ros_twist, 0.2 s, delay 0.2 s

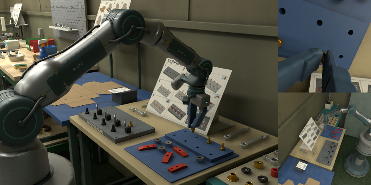R 724 -6 64, 1 12 -99, 10 99 12, 6. Base. Camera -197 -820 560, 60 75 -28, 78 -63 -3

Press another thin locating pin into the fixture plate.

twist: {linear: {x: -0.058, y: 0.226, z: 0.021}, angular: {x: 0.00, y: 0.00, z: 0.00}}
gripper: {position: 0.004}
cmd_vel: {linear: {x: 0.000, y: 0.000}, angular: {z: 0.00}}
